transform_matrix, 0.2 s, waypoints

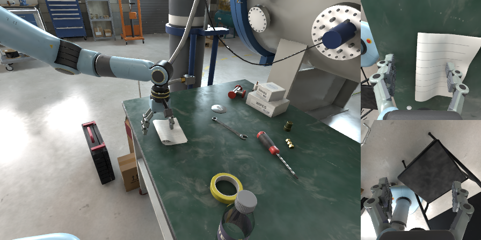R 628 -242 829, 0 0 -100, 0 -100 0, 104. L 381 553 769, -7 -6 -100, 76 65 -9, 90. Camera 652 45 1222, -27 77 -58, 94 35 3
right matrix: 1.000 0.000 0.000 0.628 0.000 -1.000 0.000 -0.242 0.000 0.000 -1.000 0.829; gripper: 0.104
left matrix: -0.650 0.757 -0.068 0.381 0.760 0.647 -0.059 0.553 -0.001 -0.090 -0.996 0.769; gripper: 0.090

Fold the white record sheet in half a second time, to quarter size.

right matrix: 1.000 0.000 0.000 0.628 0.000 -1.000 0.000 -0.241 0.000 0.000 -1.000 0.829
left matrix: -0.650 0.756 -0.072 0.380 0.760 0.647 -0.063 0.552 -0.001 -0.096 -0.995 0.767
